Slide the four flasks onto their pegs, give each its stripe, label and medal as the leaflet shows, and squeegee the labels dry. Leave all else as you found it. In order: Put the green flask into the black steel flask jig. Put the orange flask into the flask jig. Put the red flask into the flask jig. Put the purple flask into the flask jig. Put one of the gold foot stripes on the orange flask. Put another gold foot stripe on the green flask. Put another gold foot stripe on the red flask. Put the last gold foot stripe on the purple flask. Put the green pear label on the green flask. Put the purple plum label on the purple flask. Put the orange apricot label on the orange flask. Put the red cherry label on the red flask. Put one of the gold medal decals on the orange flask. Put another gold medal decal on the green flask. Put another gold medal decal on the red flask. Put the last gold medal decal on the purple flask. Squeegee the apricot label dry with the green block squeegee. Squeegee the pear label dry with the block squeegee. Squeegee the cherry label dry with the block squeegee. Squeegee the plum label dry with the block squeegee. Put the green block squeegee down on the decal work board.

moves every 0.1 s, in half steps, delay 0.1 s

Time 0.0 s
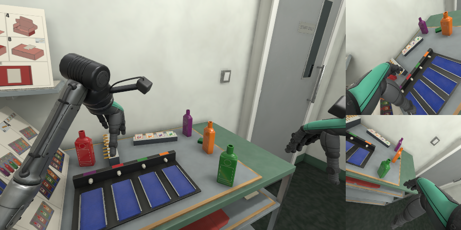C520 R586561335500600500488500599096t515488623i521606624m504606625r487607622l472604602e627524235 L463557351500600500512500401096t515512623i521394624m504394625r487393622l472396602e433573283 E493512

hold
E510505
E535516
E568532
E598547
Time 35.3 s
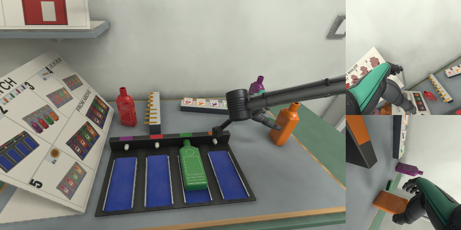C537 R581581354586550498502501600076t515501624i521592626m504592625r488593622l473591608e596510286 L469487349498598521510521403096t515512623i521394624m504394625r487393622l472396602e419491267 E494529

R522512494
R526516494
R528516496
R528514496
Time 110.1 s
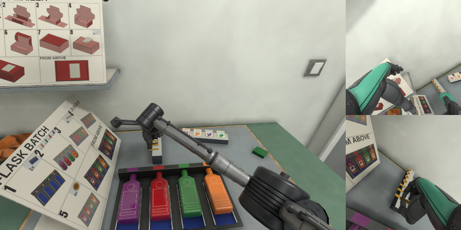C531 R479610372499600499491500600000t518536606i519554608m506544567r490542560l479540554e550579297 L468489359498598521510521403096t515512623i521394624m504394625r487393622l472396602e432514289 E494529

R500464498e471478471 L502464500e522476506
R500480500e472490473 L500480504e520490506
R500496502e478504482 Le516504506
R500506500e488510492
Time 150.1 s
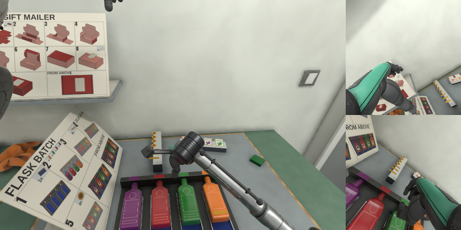C530 R501616352495600499489501599010t517529607i517565608m507543574r490540566l479539559e572598279 L468491362498598521510521403096t515512623i521394624m504394625r487393622l472396602e438518292 E494529

R480490516
hold
hold
hold
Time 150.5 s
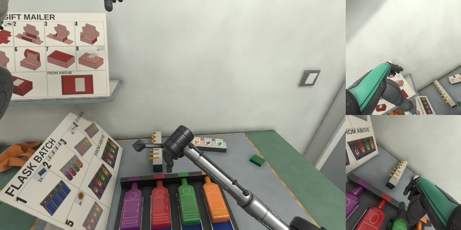C530 R498615355497600500490500599010t517529607i517565608m507543574r490540566l479539559e567596283 L468491362498598521510521403096t515512623i521394624m504394625r487393622l472396602e438518292 E494529

hold
hold
Rt501498504i499504506
Rt501487514i498516515
Rt502473517i498531516
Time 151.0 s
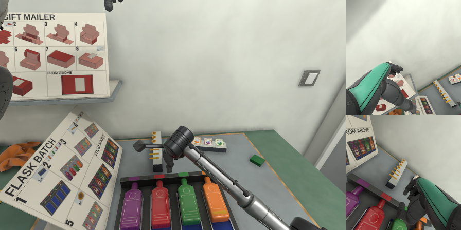C530 R498615355497600500490500600013t518528609i517567612m507543574r490540566l479539559e567596283 L468491362498598521510521403096t515512623i521394624m504394625r487393622l472396602e438518292 E494529

Rt499468513i499534508
Rt499474504
Rt497485499i500510498
Rt497492498
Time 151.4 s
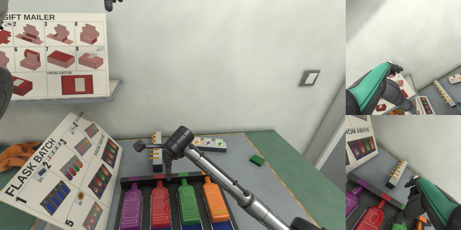C530 R498615355497600500490500600065t517493625i515604624m507543574r490540566l479539559e567596283 L468491362498598521510521403096t515512623i521394624m504394625r487393622l472396602e438518292 E494529

Rt498496499
hold
hold
R494502506t500503501i500490502
R486502514t500509501i500484502
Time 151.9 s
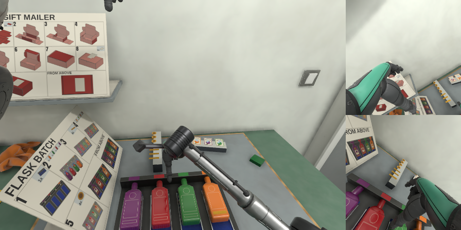C530 R498615355497600500490500600071t515488623i515605624m507543574r490540566l479539559e567596283 L468491362498598521510521403096t515512623i521394624m504394625r487393622l472396602e438518292 E494529

R480504522t500514501i500483501
R475504528500500498500t500513500i500488500
R471506531t500511500i500488500
R469506533t500512500i500487500
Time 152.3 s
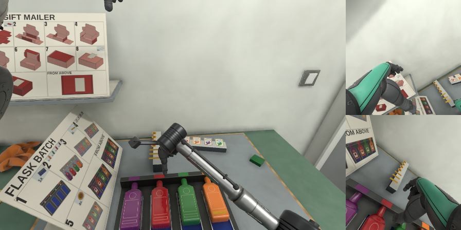C530 R493616361498600500490500599047t515503624i515586625m507543574r490540566l479539559e562594286 L468491362498598521510521403096t515512623i521394624m504394625r487393622l472396602e438518292 E494529

R471508535t500514500i500488500
R471506535502502498500t500511500i500488500
R469506533t499510500i500488500
R469506533t500509500i501489500
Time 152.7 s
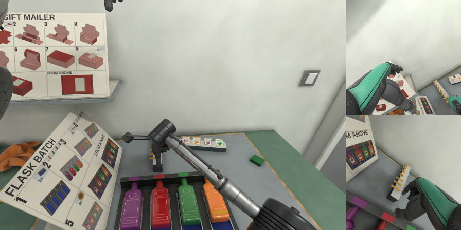C530 R486618368499600500491500600025t515517624i515570626m507543574r490540566l479539559e554590290 L468491362498598521510521403096t515512623i521394624m504394625r487393622l472396602e438518292 E494529

R469506533t500510500i500494500
R469506533500500498500t500511500i500497500
R475512530t500503499i500495499e468468515
R482518526t501510497i502487496m500500498r500500498l500500498e480472514
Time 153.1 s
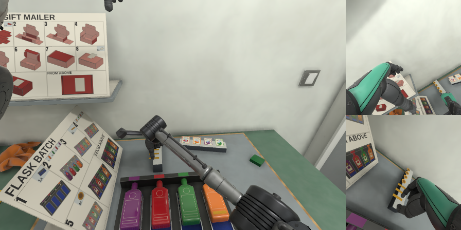C530 R480620376500600499491501600009t515529625i515562626m507543574r490540566l479539559e545584293 L468491362498598521510521403096t515512623i521394624m504394625r487393622l472396602e438518292 E494529

R490522518t500503500i500501500m499500500r500500501l500500501e490482510
R496524510t500505499i500498499r499500500l500500499e496490506
R500520508t500496501i499507502m500500501r500500501l500500501e500492504
R500514506t500499500i500502500e500494504
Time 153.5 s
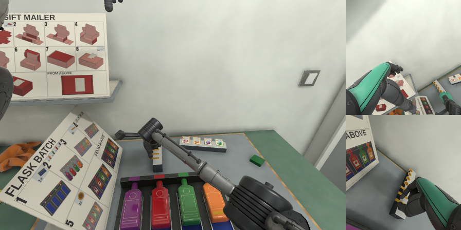C530 R478625380500600499491501600001t515534623i516557624m506543574r490540566l479539559e542580295 L468491362498598521510521403096t515512623i521394624m504394625r487393622l472396602e438518292 E494529

R500508504t500504499i500497499m500500498r500500499l500500499e500498502
Rt500500501i500501500m500501500r500500501l501500500
Rt500503500i500497500m500500499r500500499l500500499
Rt501506499i501495499m500500497r500500497l500500498
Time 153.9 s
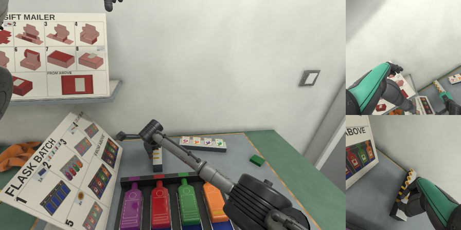C530 R478626380500600500491500600002t515534624i516557624m506544573r490540566l479539559e542579296 L468491362498598521510521403096t515512623i521394624m504394625r487393622l472396602e438518292 E494529

Rt500499500i500504501m500500501r500500501l500500501
Ri499506501r500500501
R500500498t499491501i498510501m500500502r500500502
R500504498i499506501m500500501
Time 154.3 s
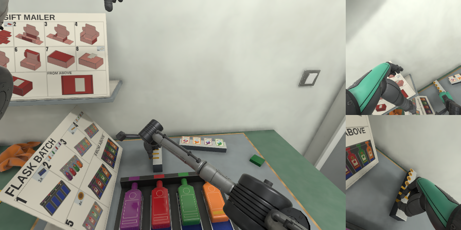C530 R478626380500600500491500600003t515534624i516560625m506544574r490540566l479539560e542579296 L468491362498598521510521403096t515512623i521394624m504394625r487393622l472396602e438518292 E494529

R500506498e506494504
R500508498502500500500e508492506
R500508500e506496504
R500510498
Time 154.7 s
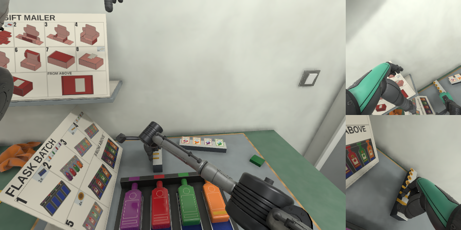C530 R478628380500600500491500600011t515529624i515565626m506544574r490540566l479539560e543578297 L468491362498598521510521403096t515512623i521394624m504394625r487393622l472396602e438519292 E494529

R502510500
R500508500
R500506500
R500506500
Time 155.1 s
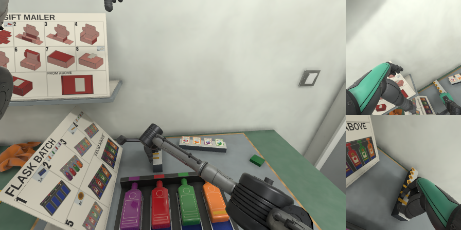C530 R478630380500600500491500600011t515528624i515564626m506544574r490540566l479539560e543578296 L468491362498598521510521403096t515512623i521394624m504394625r487393622l472396602e438518292 E494529

hold
Ri499502500
Ri499503500
hold
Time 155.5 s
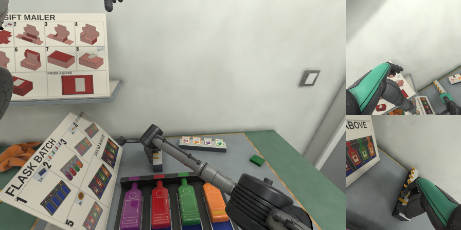C530 R478630380500600500491500600010t515528624i515563625m506544574r490540566l479539560e543579296 L468491362498598521510521403096t515512623i521394624m504394625r487393622l472396602e438518292 E494529

hold
Rt499500501i499504500
hold
Rt500505500i500498500
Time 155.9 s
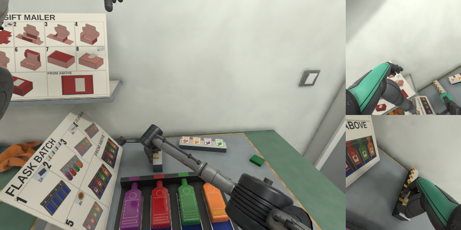C530 R478630380500600500491500600010t515528624i515564625m506544575r490540566l479539560e543579296 L468491362498598521510521403096t515512623i521394624m504394625r487393622l472396602e438518292 E494529

Rt500506500i500498501
Rt500507500
Rt499505500i500496501
R500500500t500506500i501495500
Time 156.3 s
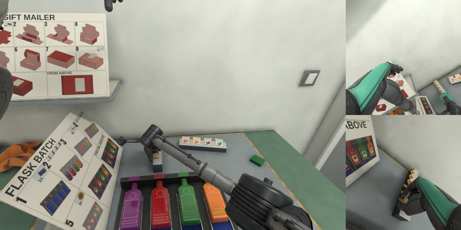C530 R478630380500600500491500600004t516534625i515562626m506544574r490540566l479539560e543578296 L468491362498598521510521403096t515512623i521394624m504394625r487393622l472396602e438518292 E494529

Rt500506500i501494500
Rt500501499i501493499
Rt499504499i500497500
Rt500506498i501496499m500500498r500500499l500500499
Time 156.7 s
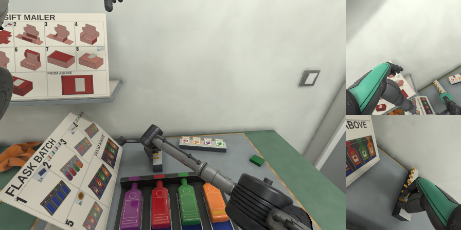C530 R478630380500600500491500600000t516536625i516557626m506544574r490540566l479539560e543578296 L468491362498598521510521403096t515512623i521394624m504394625r487393622l472396602e438518292 E494529

Rm500500497r500501498l500500498
Rt500505499
Ri500499499m500500498r500501498l500501498
R498500500
